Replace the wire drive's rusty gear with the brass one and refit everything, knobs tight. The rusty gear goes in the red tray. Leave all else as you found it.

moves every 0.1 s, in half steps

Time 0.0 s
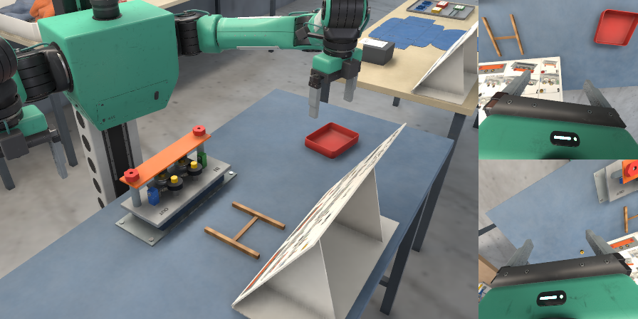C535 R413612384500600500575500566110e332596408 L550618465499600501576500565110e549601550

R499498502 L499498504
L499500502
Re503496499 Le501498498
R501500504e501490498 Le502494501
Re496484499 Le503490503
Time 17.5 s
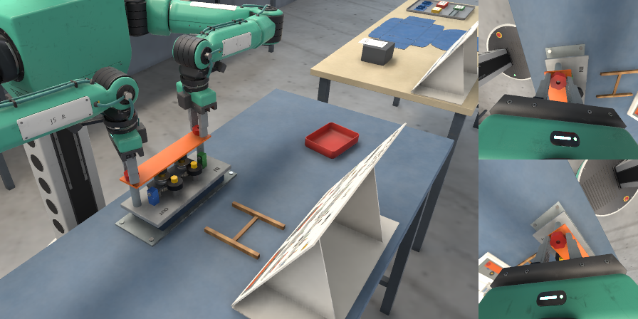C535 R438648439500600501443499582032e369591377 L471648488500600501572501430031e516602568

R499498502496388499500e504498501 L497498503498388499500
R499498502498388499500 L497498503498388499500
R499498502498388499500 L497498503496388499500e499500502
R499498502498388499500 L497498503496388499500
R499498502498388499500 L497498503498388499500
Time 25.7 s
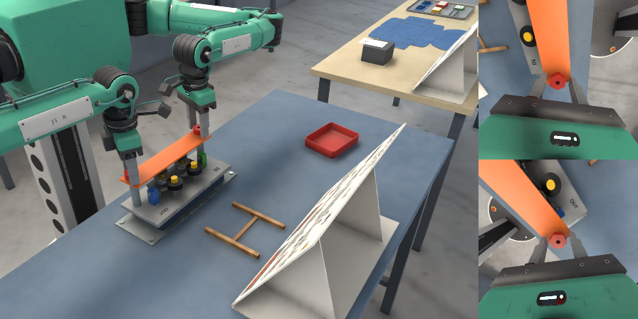C535 R437647439500600500548500412039e369593377 L470647488500600501436499577039e516604568

R499498502
R499500502
hold
hold
hold
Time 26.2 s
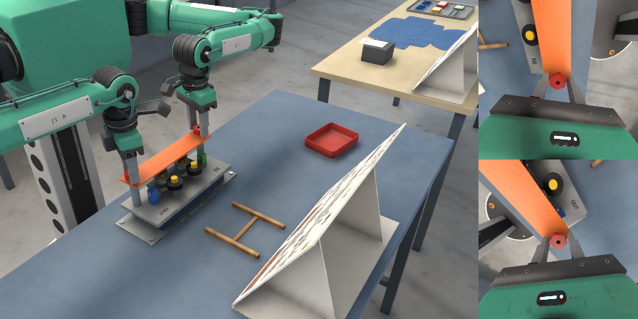C535 R438647439500600500550500413039e369592377 L470647488500600500435500576039e516604568

R497498501500546500500 L499500502500546500500
R499498502501590498500e500496500 L499500502500592500500
R499498502501610498500 L499498502500610500500e500492500
R499498502500612500500 L497498501500612500500
R497498501500612500500 L497498501501612498500
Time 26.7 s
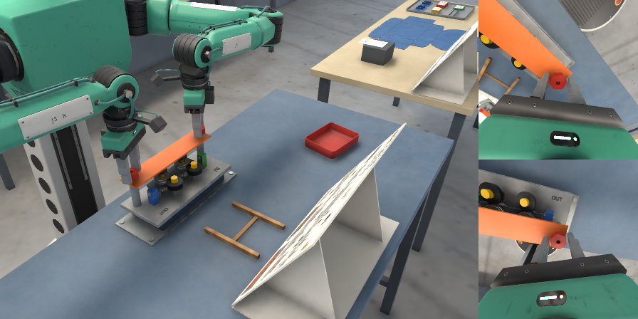C535 R438647439500600500470500405039e369592377 L470647488500600500512500599039e516603568

R497500501501612498500 L499498502501612498500
R497498501501612498500e498496499 L499498502500612500500
R499498502501612498500 L497498501502612501500
R499498502500612500500 L497498501503612499500
R499500502500612500500 L499498502501612498500e500494500
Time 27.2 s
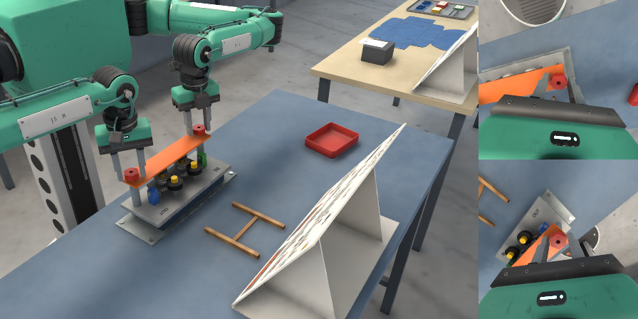C535 R438647439500600500403500476039e369592377 L470647488500600500591500542039e516603568

R499498502501612498500 L499500502500612500500
R499498504501612498500e502498501 L499498502500612500500
R497498501500610500500 L497498501500610500500
R497498501500610500500e502492501 L499498502501610498500
R499498502501612498500 L499500502501612498500
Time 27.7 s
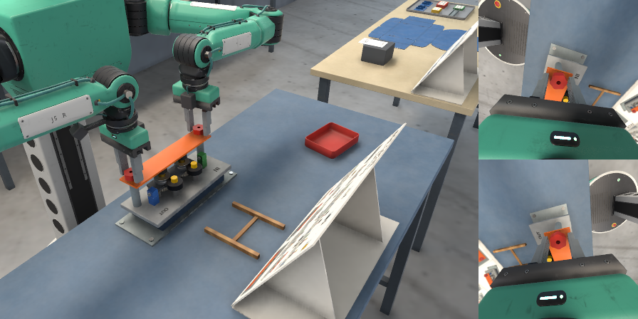C535 R437647439500600500428500569039e369591377 L470647488500600500584500445039e516602568

R499498502501612498500 L497498501501612498500e501492498
R497498501501612498500 L497498501500612500500
R497498501501612498500 L499498502502612501500
R499498502502612501500e504498501 L499498502503612499500
R499498502502612501500 L499498502501612498500
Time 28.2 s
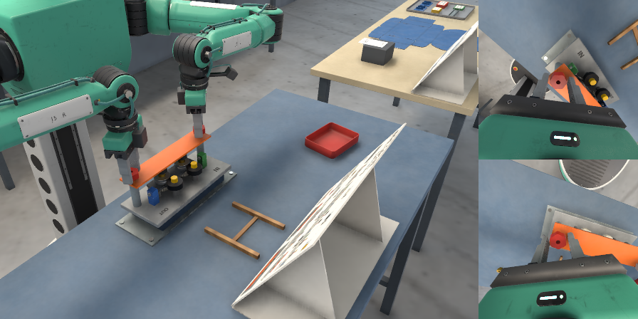C535 R438647439500600500522500598039e369590377 L470647488500600500497500400039e516601568

R499498502501612498500 L497500501500612500500
R497500501501612498500e498498499 L497500503500612500500
R497498501501612498500 L497498501500612500500
R497498501500610500500 L499498502500612500500
R499500502500610500500e504494501 L499498502500612500500
